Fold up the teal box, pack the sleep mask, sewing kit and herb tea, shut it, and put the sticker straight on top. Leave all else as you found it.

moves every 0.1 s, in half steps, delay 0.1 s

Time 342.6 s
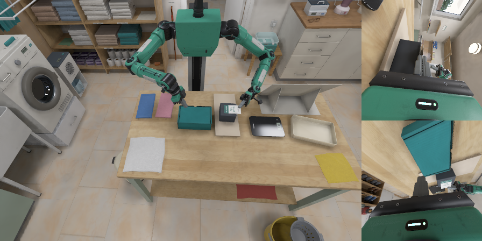C554 R501723442543589488527500596000e413694514 L594753459433502425497400500000e672737582

L499492502500500493500
L500494503499500494500
hold
L500498503
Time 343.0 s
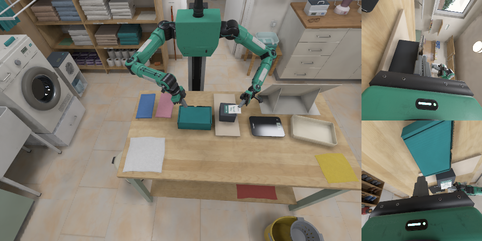C554 R500724441543589488527500596000e413694514 L594752459434504425492400501000e674734581

hold
hold
L498496503500500497500
L496492502500500490500
L496488502499500484500
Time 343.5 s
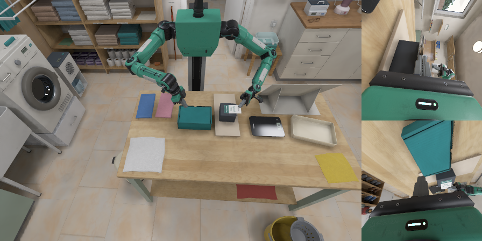C554 R501724442543589488527500596000e413694514 L594752459434505425491400501000e674733581

L495488504497500483500
L495490504497500483500
L495488504498500486500
L495486504498500486500
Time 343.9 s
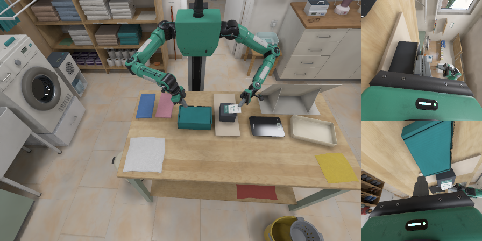C554 R501724442543589488527500596000e413694514 L593750459435512425479402503000e678725577

L496490505498500486500
L498488503498500486500
L495488504498500489500
L495488504498500489500
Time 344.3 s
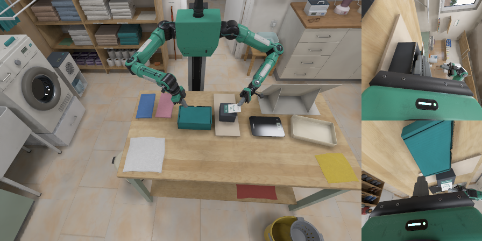C554 R501724442543589488527500596000e413694514 L593748459436517425469405504000e681718574

L495488504499500492500
L495486504499500492500
L495488504499500492500
L495488504499500492500
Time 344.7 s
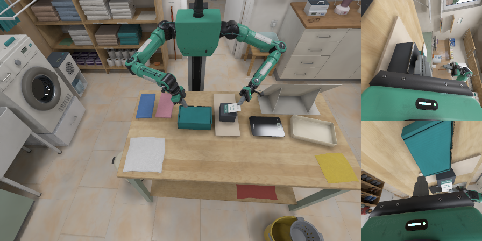C554 R501724442543589488527500596000e413694514 L592745459438521425463407505000e683712572

L495488504499500492500
L495488504
L495488504501500496500
L494488505501502496500
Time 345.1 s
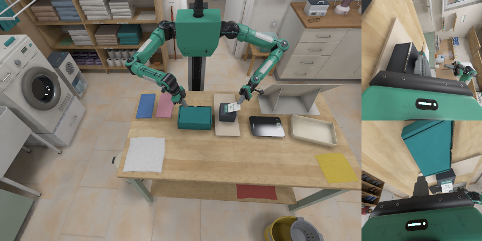C554 R501724442543589488527500596000e413694514 L591743459439523424459409505000e684708569

L495486504499502494500
L495488504499500494500
L495488504
L495488504500500497500
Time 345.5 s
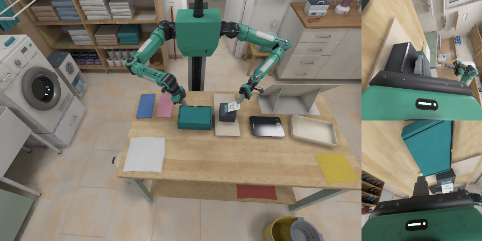C554 R501724442543589488527500596000e413694514 L590741460439525425455411506000e684703567

L495488504
L495486504
L495488504498500499500
L496488502
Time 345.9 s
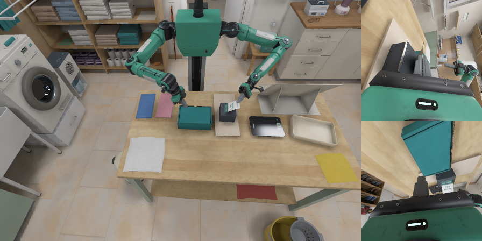C554 R501724442543589488527500596000e413694514 L589739460440526425455411506000e685701567

L496488502500500497500
L496486502
L495486504
L496486505
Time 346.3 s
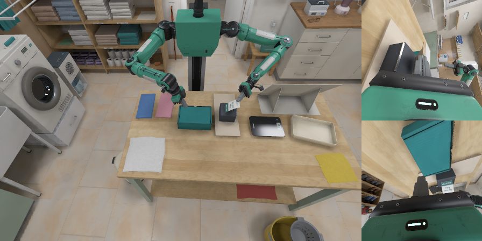C554 R501724442543589488527500596000e413694514 L588737460440526425453412506000e685699566

L496488505
L496488505
L496488502
L496486502
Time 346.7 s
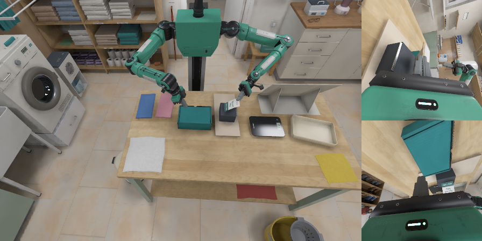C554 R501724442543589488527500596000e413694514 L588734460440526425453412506000e685697565

L495486504
L496486505
L498486503
L496488502
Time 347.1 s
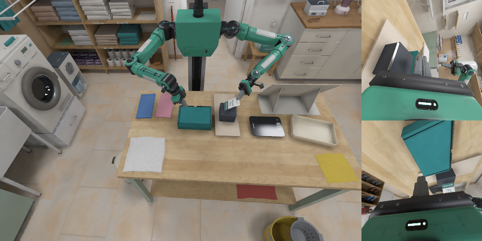C554 R501724442543589488527500596000e413694514 L588732460440526425453412506000e685696565

L495486504
L495486504
L495486504
L495488504
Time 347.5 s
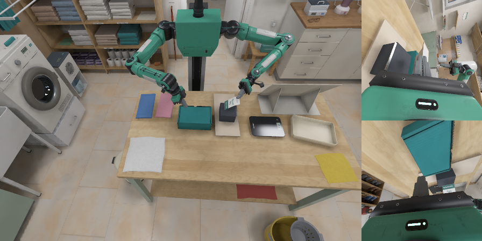C554 R501724442543589488527500596000e413694514 L587729460440526425453412506000e685694565

hold
hold
hold
hold
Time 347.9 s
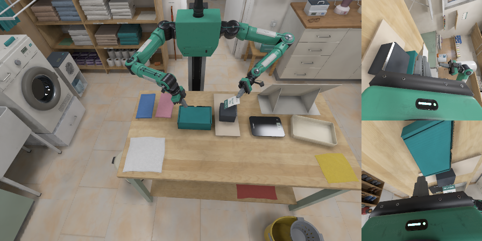C554 R501724442543589488527500596000e413694514 L587728460440526425453412506000e685694565

B500494500
B500483500
B500470500
L488494503 B500459500
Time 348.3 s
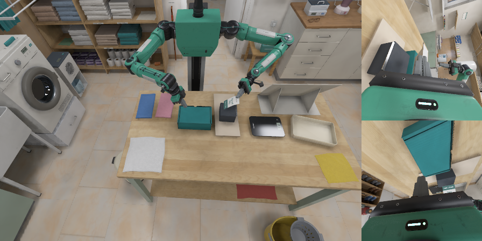C554 R497723442543590488527500596000e406694515 L583729460440526425454412506000e679694565

B499449500
B499442501
B500437501
B500435500
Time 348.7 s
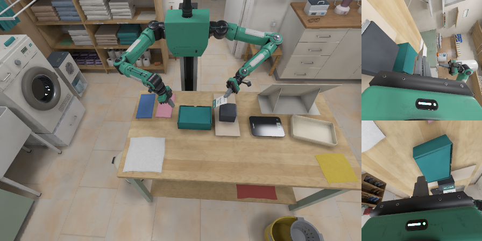C554 R477724444543589488527500596000e389694516 L563728462440526425453412506000e662694567

B499436500
B499441500
B500447500
B500457500
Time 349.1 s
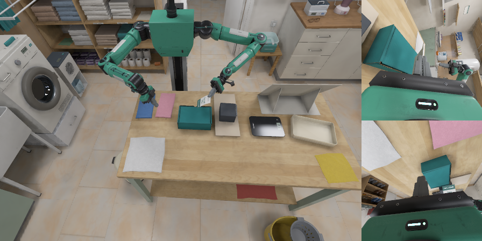C554 R447724446544589488527500596000e358694519 L533728465440527424453412506000e630694570

B500468500
B500480500
hold
hold
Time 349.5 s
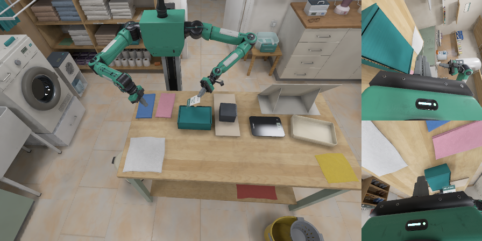C554 R435724447544589488527500596000e349694519 L521728465440527424453412506000e621694570

hold
hold
hold
hold
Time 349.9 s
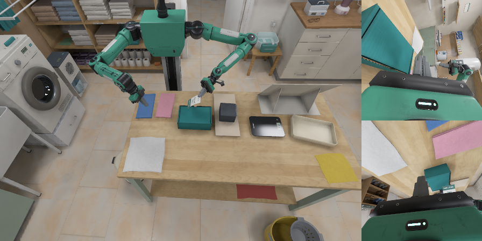C554 R437723447543589488527500596000e349694519 L523728465440526424454412506000e621694570

hold
hold
hold
R498492503e504494498 L498492503e498496496
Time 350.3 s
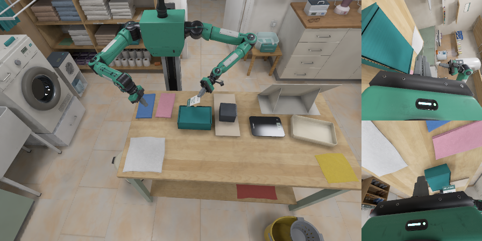C554 R436724447543589488527500596000e348694519 L522728465440526424453412506000e621694570

R498476503e504480498 L498476503e498482496
R498462503e504464498 L498462503e498466496
R498458503e504460498 L498458503e499462494
R498464503e504466498 L498464503e499468494
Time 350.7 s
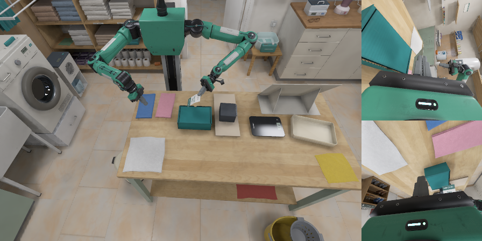C554 R436718447543589488527500596000e348687519 L522722465440526424453412506000e621688570

L498482503
R497494500 L499494502
hold
hold
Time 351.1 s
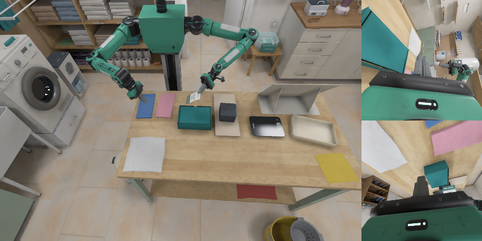C554 R436715447543589488527500596000e348685519 L522719465440527424453412506000e621686570

hold
R518500499500502500500 L493500500500488500500
R537506493501504498500 L489506495500474500500
R549508491503504500500 L489508492500468500500
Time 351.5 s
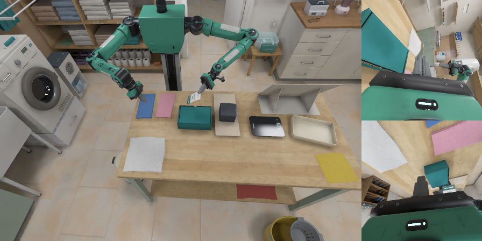C554 R439715446543589487528500596000e352685517 L521720465445527421453412503000e620689569

R546508491503504500500 L490506490500468500500
R547506493501504498500 L489506492500468500500
R547506493501504498500 L488506496498468499500
R546506491503504500500 L488504496498470499500
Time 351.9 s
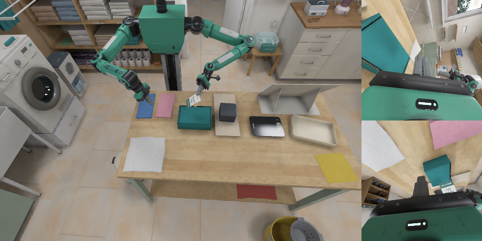C554 R448717444543589488530498595000e358686514 L520722463462527412454412493000e617697564

R546506491503504500500e545496483 L489506495500470500500
R545508493501504498500e542496483 L492508494500470500500
R545506493501504498500 L491508496500470500500
R545506493502504497500 L490506497500470500500e453552456
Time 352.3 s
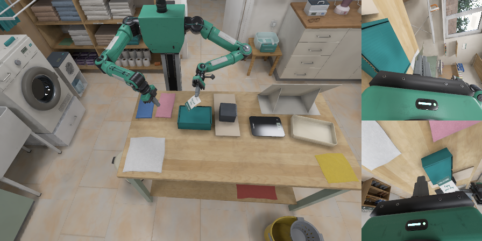C554 R458719441544589489533496594000e367685511 L518723461482527405456412484000e610708557

R545504493 L488504496498470499500e449548455
R545506493501504498500 L490506497498470499500
R545506493503504500500 L490508497500472500500
R545506493503504500500 L491506499500472500500
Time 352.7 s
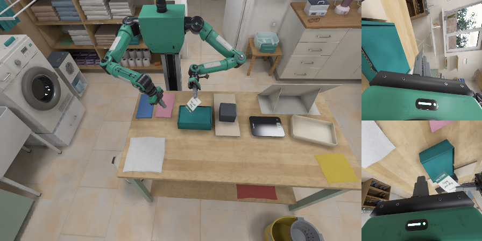C554 R469721439545589489536493593000e378686507 L516725460506526404461412474000e597721547

R543504492501504498500 L491504499500472500500
R543506492501504498500 L491506499500472500500
R542506493501504498500 L488506499500472500500e443532463
R544506495501504498500 L488506499500474500500
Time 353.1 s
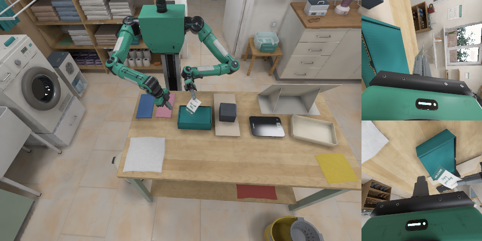C554 R478722437545589490538492592000e386686506 L515727459523526406467412467000e588728542

R543506492503504500500 L490504500498474499500
R543506492503504500500 L490502500498474499500e438536480
R545504493501504498500 L490504500500474500500e431544489
R542504493501504498500 L492504501500474500500e431548497
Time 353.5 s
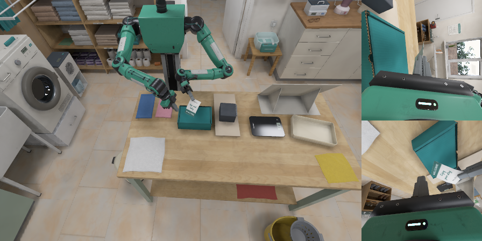C554 R489724434545589491540489591000e399686505 L513729458543526413474412461000e572737536

R538506495501504498500 L492504501501476498500e430546501
R538512503 L492504501500478500500e432542502
R536518509501504498500 L492504501500478500500e433536503
R535520513503504500500 L492504501498478499500e432532505
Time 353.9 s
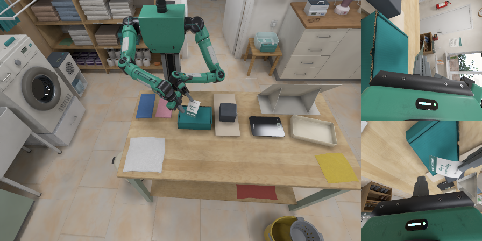C554 R498727433546589491542488590000e408686505 L511730458557527422482412456000e559746537

R535518513 L489504502498478499500e431530507
R533518512501502498500 L490504503500478500500e434528506
R531518512501504498500 L492502501500480500500e436524506
R531518512501504498500 L492504501498482499500e445518504
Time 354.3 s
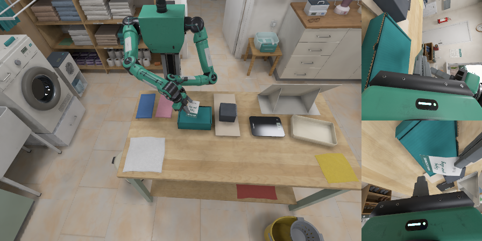C554 R505731435546588491544486589000e413687506 L510731458567527431488412454000e548751538

R531518512501504498500 L492504504498482499500e452510502
R529518511 L493502502500484500500e456508500
R526514512500502500500 L493500502500488500500e461506499
R514508508 Le477504501
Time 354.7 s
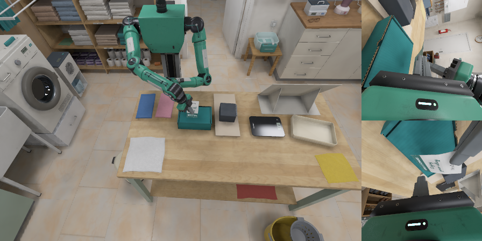C554 R512736437546588491546484587000e421689508 L509732458577527441495412453000e536754539

L498498503500498500500
hold
hold
hold
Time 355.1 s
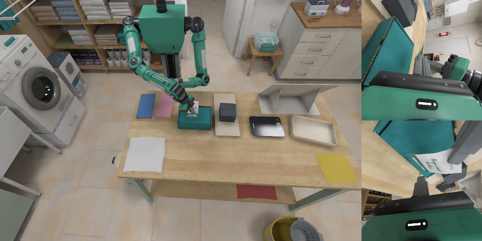C554 R514737437546588491547485587000e421689508 L509733458578527443496412453000e535754540

hold
R498496503
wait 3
L497510498498498499500e483508507
L496520495498496499500e469516519
L495526496e468518524
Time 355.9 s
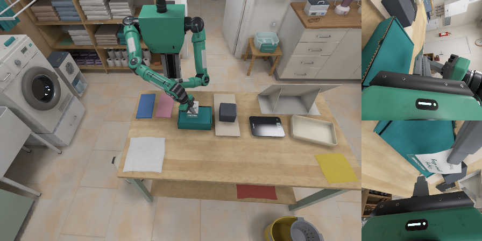C554 R514737437546588491547485587000e421689508 L509734457578526444496412453000e532756542

L494522501e478514521
L496520505e483512520
L499514504e484510518
L500514507e485510521
